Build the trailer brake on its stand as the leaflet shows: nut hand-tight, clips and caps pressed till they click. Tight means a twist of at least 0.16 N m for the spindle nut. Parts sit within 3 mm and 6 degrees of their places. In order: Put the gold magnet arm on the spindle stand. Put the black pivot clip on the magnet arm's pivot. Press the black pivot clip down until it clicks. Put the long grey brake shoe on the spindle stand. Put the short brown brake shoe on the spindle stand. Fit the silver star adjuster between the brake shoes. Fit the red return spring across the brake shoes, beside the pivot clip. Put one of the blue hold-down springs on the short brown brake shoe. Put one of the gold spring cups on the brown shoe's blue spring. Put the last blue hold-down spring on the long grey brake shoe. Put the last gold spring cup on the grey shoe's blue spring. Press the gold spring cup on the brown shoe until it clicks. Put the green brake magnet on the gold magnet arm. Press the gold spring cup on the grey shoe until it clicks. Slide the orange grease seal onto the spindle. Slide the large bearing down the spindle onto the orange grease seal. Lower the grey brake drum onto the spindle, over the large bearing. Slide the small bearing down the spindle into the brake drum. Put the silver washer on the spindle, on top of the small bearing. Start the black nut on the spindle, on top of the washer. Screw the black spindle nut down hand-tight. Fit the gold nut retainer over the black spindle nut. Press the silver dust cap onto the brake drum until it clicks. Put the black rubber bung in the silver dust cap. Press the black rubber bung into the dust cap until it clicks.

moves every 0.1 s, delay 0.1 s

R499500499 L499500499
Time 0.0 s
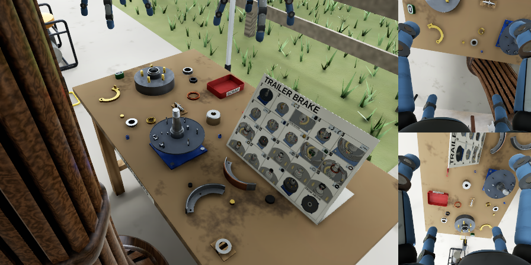C541 R540585474500600500400500499195t500390679i609500679m500609679r391500679e554522371 L430591509500600500600500502195t500610679i610500679m500390679r390500679e365556435

B501501497
B502503490
B504506480
B506510471
B508513461
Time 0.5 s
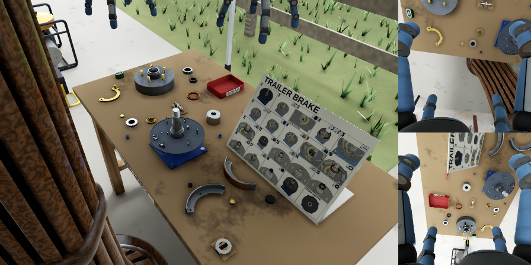C541 R543585469500600500400500503195t500390679i609500679m500609679r391500679e553522367 L435591509500600500600500497195t500610679i610500679m500390679r390500679e366556438

B510515453
B513518445
B514520438
B515521432
B516522428
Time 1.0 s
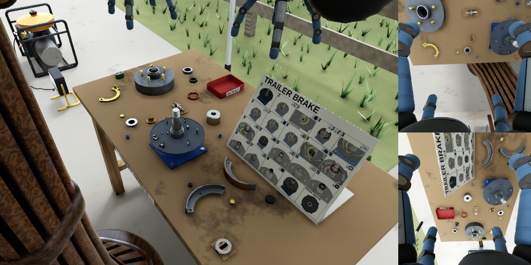C541 R552585445500600500403500523195t500390679i609500679m500609679r391500679e542522345 L454591506500600500597500477195t500610679i610500679m500390679r390500679e371556450

B518524424
R498500499 B518525421
B518525420
B518524421
B518524423
